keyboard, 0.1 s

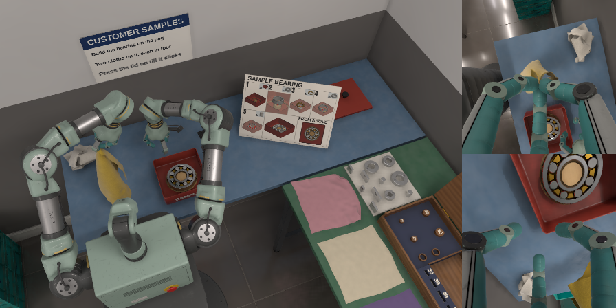R -283 1389 930, 0 100 0, -51 0 -86, 50, tips 0 -33 147, 28 16 146, -29 17 147. L -453 1168 777, -47 88 -4, -54 -25 80, 0, tips 0 8 143, 9 -4 144, -6 -2 143. Base. Camera 1560, 0 84 54, 100 -1 0

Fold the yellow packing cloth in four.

R> a2 x1 L> a5 f5 s1 z3
